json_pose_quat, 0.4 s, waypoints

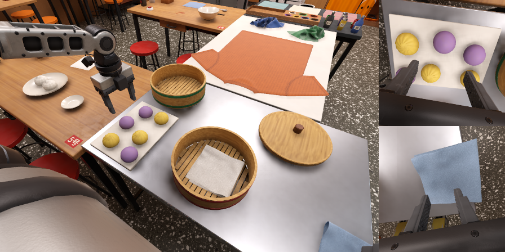R 343 -261 876, 2 17 -99, -6 -98 -17, 40. L 385 480 918, 0 -1 -100, 99 -11 0, 76. Base. Head 32 48. Camera 107 42 1323, 57 35 -74, 53 -85 0
{"right": {"position": [0.343, -0.261, 0.876], "rotation": [0.086, -0.996, 0.029, -0.006], "gripper": 0.040}, "left": {"position": [0.385, 0.480, 0.918], "rotation": [0.001, 0.746, 0.666, -0.003], "gripper": 0.076}, "base": [0.000, 0.000, 0.000], "head": [0.557, 0.839]}

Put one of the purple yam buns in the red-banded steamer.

{"right": {"rotation": [0.085, -0.996, 0.029, -0.005]}, "left": {"position": [0.386, 0.503, 0.849], "rotation": [0.001, 0.759, 0.651, -0.002]}, "head": [0.555, 0.838]}
